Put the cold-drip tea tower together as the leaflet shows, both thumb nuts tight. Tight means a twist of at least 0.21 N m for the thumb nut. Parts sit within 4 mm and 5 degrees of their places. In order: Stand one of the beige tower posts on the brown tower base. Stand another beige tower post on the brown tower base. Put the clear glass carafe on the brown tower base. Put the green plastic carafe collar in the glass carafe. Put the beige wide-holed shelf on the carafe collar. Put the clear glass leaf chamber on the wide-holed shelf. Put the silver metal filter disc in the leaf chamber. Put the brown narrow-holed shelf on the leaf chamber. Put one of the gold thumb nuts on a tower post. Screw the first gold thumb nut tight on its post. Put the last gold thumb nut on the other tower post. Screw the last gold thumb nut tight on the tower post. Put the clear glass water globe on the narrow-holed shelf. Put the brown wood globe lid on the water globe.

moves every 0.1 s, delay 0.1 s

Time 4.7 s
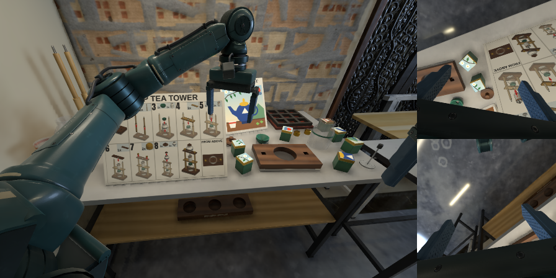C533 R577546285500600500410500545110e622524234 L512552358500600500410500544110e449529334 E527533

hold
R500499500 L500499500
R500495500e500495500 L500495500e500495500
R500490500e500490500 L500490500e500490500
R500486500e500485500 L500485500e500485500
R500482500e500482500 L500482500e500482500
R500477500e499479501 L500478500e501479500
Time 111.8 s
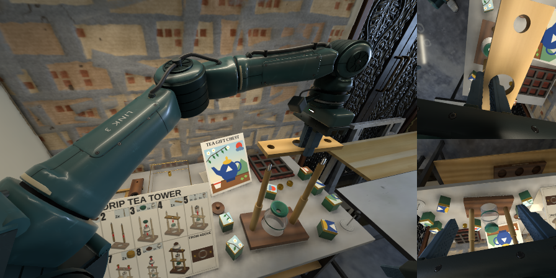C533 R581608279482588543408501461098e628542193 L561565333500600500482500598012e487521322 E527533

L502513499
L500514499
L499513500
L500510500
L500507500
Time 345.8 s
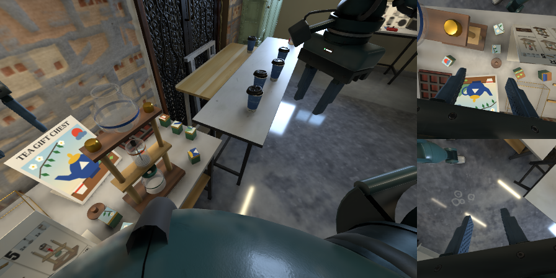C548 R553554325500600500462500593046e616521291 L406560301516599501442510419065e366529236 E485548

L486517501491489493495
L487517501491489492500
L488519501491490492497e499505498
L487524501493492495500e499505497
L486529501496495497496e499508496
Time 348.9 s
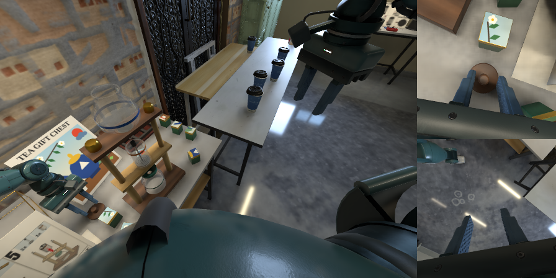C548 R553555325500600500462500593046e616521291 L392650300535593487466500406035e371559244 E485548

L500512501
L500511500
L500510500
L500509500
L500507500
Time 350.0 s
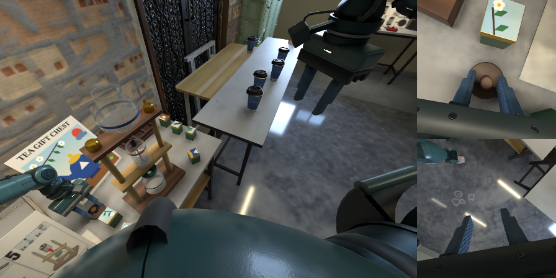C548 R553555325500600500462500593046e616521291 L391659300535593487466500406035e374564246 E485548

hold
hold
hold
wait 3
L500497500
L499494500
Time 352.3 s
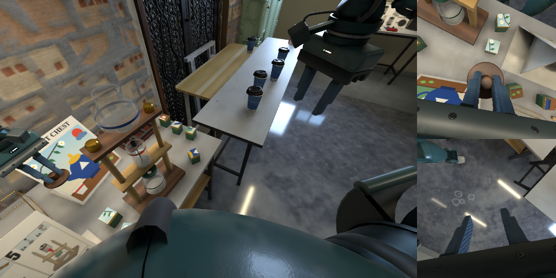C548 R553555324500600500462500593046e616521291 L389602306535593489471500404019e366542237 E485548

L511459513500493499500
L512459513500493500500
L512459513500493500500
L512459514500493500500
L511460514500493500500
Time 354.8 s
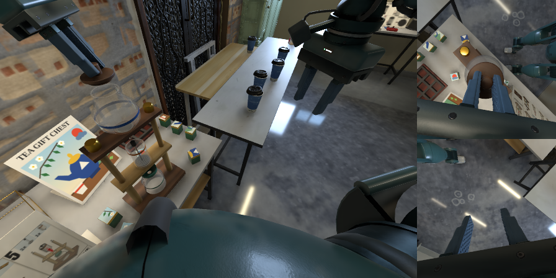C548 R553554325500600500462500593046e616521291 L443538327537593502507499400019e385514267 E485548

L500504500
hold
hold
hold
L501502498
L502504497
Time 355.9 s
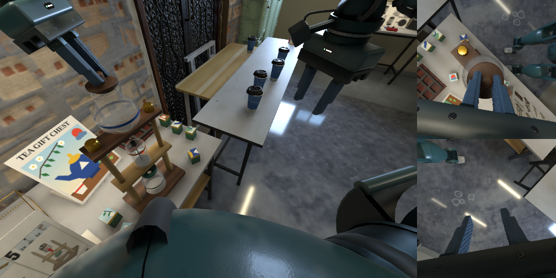C548 R553554325500600500462500593046e616521291 L443541327537593502507499400019e384516267 E485548

hold
L500501500
L500502499
L500503499
L500504500
L500504500
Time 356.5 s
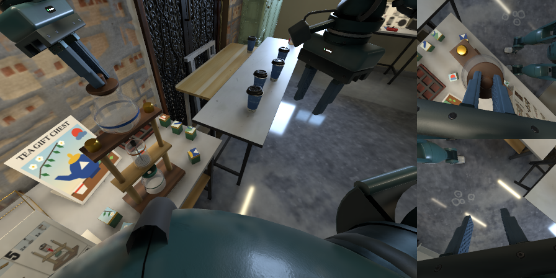C548 R553554325500600500462500593046e616521291 L443542326537593502507499400019e384516266 E485548

L500504500
L500503500
L500502500
L500502500
L501502500
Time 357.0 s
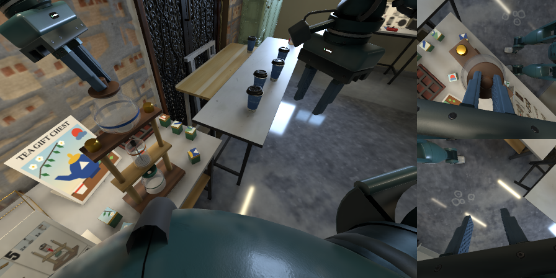C548 R553554325500600500462500593046e616521291 L443544326537593502507499400019e383517266 E485548

hold
hold
hold
L500501500500500500527
hold
hold
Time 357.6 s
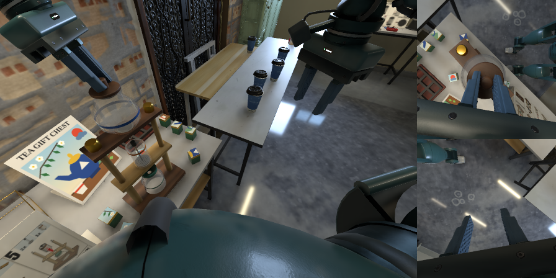C548 R553554325500600500462500593046e616521291 L444544326537593503507500400021e383517266 E485548

hold
hold
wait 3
L499499500
L497495500
L495489500
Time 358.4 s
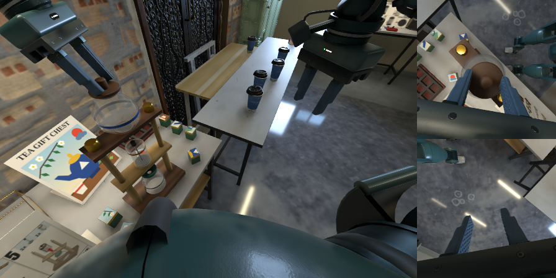C548 R553554325500600500462500593046e616521291 L443544326537593502507500400046e383517266 E485548

L494483499
L490479496
L486477492501499499509e494492488
L480486483505498496500e482499474
L476497474508498494513
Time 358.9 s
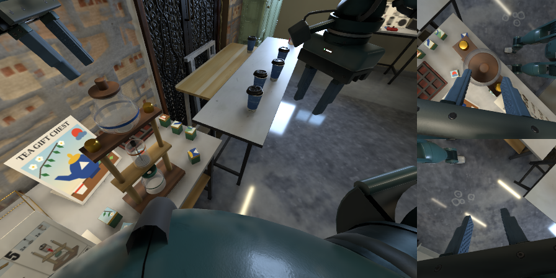C548 R553554325500600500462500593046e616521291 L438535324537593503508500400049e382514263 E485548

L472503470509497493500
L472504470508496493508
L473503470508497493500
L475503471508497493506
L477503474507497494500
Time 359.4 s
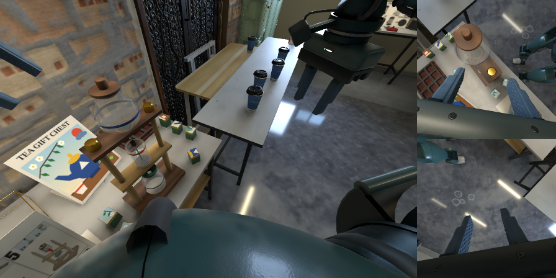C548 R553554325500600500462500593046e616521291 L423535307549584522516517403074e368523238 E485548

L479503478506498495503
L484502483505499496500
L488501487503499497500
L492501491502499498500
L495501494
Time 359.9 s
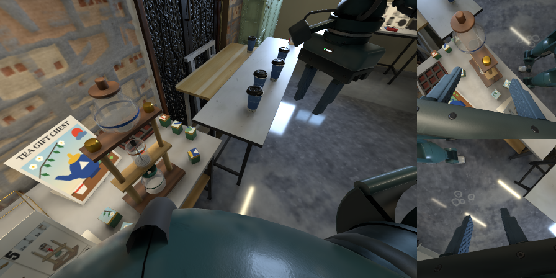C548 R553554325500600500462500593046e616521291 L414536297554578532521525405079e365531217 E485548

hold
L499500500500500500500
L500500500
hold
hold
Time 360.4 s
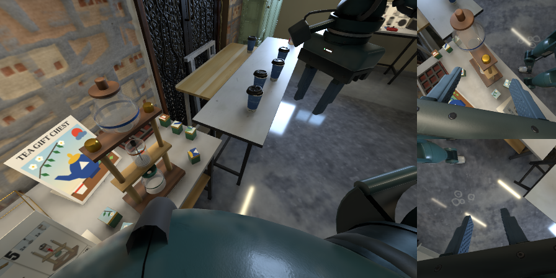C548 R553554325500600500462500593046e616521291 L413537296555577533521526406079e365531215 E485548

hold
hold
hold
hold
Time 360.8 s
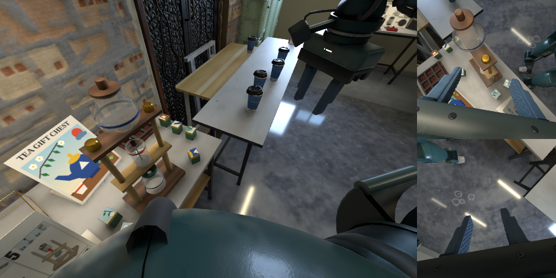C548 R553554325500600500462500593046e616521291 L413537296555577533521526406079e365531215 E485548

hold
hold
hold
hold
hold
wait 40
done
